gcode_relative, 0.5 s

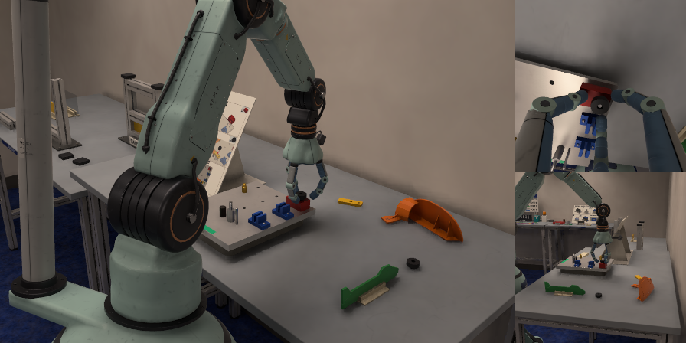R 455 -61 84, 0 -1 -100, -63 -78 0, 41, tips 0 -29 146, 25 12 146, -23 16 146. Base. Camera -623 -450 612, 84 39 -38, 43 -90 1

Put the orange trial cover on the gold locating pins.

G91 G1 X1.7 Y-5.4 Z12.7 A-0.5 B-1.6 C-0.8 S41.7
M100 (thumb) 0.0 1.4 0.1
M100 (index) -0.5 1.1 0.0
